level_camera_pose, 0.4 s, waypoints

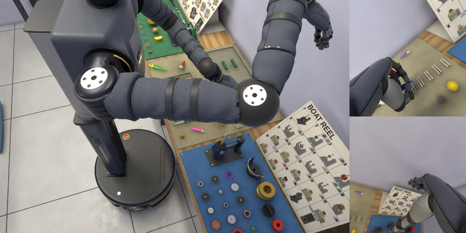R 370 459 553, 0 100 0, 100 0 0, 96, tips 15 -12 123, 21 106 124, 4 106 125, -13 107 122, -28 104 102. L 270 906 673, 6 100 -7, -99 5 -16, 0, tips 18 -37 106, 19 -55 108, 7 -45 63, -10 -42 56, -22 -42 51. Base. Camera 1764, 2 85 53, 100 -3 0
R593615388500600500600500500096t500500500i500500500m500500500r500500500l500500500 L568727418506600493401505484000t500500500i500500500m500500500r500500500l500500500 B500500500

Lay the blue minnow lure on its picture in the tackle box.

L539727425507599488403504478000t499497499i501506496m500500501
